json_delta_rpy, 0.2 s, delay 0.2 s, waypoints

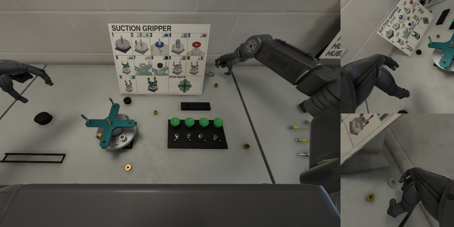R 660 -266 66, -3 0 -100, 87 49 -2, 31, tips 13 9 91, 13 69 91, 5 37 62, -8 34 56, -18 32 50. L 381 399 222, 0 0 -100, -91 42 0, 64, tips 12 -1 105, 20 -78 105, 5 -78 105, -9 -34 56, -18 -33 50. Base. Head 0 57. Camera 123 1 497, 54 0 -84, 0 -100 0

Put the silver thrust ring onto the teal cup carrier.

{"right": {"position": {"x": 53.7, "y": 27.3, "z": -40.2}, "rotation": {"roll": -0.3, "pitch": -0.6, "yaw": 0.4}, "thumb": {"thumb_x": 0.0, "thumb_y": -0.4, "thumb_z": -0.4}, "index": {"index_x": 0.2, "index_y": -0.3, "index_z": -0.2}, "middle": {"middle_x": -0.6, "middle_y": 0.0, "middle_z": 0.3}, "ring": {"ring_x": -0.1, "ring_y": -0.1, "ring_z": -0.9}, "little": {"little_x": 0.3, "little_y": 0.9, "little_z": 0.0}}, "left": {"position": {"x": -0.2, "y": 0.3, "z": -0.1}, "rotation": {"roll": -0.1, "pitch": 0.0, "yaw": 0.0}, "grip": 0.80, "thumb": {"thumb_x": 0.1, "thumb_y": 0.4, "thumb_z": 0.0}, "index": {"index_x": 0.0, "index_y": -0.5, "index_z": -0.1}, "middle": {"middle_x": 0.0, "middle_y": 0.1, "middle_z": 0.0}, "ring": {"ring_x": 0.0, "ring_y": 0.0, "ring_z": 0.1}, "little": {"little_x": 0.3, "little_y": 0.1, "little_z": 0.0}}, "base": {"forward": 0.0, "left": 0.2, "turn_left": 0.0}, "head": {"pan": -0.4, "tilt": -0.2}}
